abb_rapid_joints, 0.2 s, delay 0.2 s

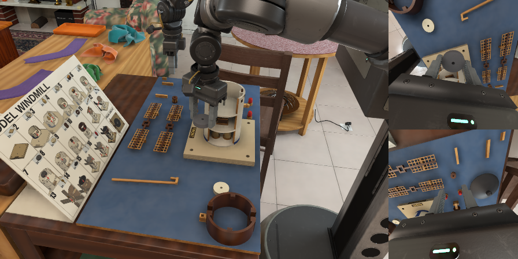R joints 102 5 -131 50 -65 34 -43, 676 -191 162, 0 0 -100, 3 -100 0, 40. L joints 111 18 -118 104 -65 14 -125, 517 148 188, 1 0 -100, 87 -49 1, 51. Torso joints 757. Base. Camera 432 808 661, 13 -78 -61, -99 -17 1
T_ROB_R: MoveAbsJ [101.8,4.9,-130.5,50.5,-65.1,33.7,-43.0], vmax, fine, tool0;
T_ROB_R: g_MoveTo 39.9;
T_ROB_L: MoveAbsJ [110.9,18.0,-118.0,103.8,-64.6,13.8,-125.3], vmax, fine, tool0;
T_ROB_L: g_MoveTo 51.1;
Set_torso [756.8];
Set_base [0.0,0.0,0.0];

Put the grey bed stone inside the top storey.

T_ROB_R: MoveAbsJ [101.9,4.9,-130.6,50.4,-65.1,33.8,-43.1], vmax, fine, tool0;
T_ROB_L: MoveAbsJ [118.1,9.3,-111.2,103.4,-67.4,23.2,-115.4], vmax, fine, tool0;
T_ROB_L: g_MoveTo 41.3;
Set_torso [755.6];
